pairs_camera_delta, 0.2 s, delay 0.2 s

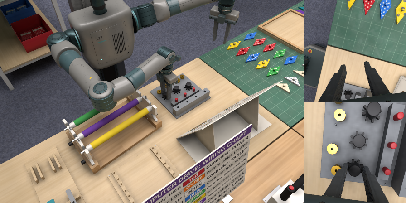R 73 -38 1367, 5 65 76, 57 61 -55, 38. L 351 -322 1354, 5 64 76, 86 36 -37, 45. Base. Camera 1902, -6 -65 -76

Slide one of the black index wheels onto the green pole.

R: position x=+1 y=+4 z=+4 rotation rx=+0.0 ry=+0.1 rz=+0.0 | L: rotation rx=+0.0 ry=+0.1 rz=-0.1 | base forward=+0 left=+0 turn_left=+0.0
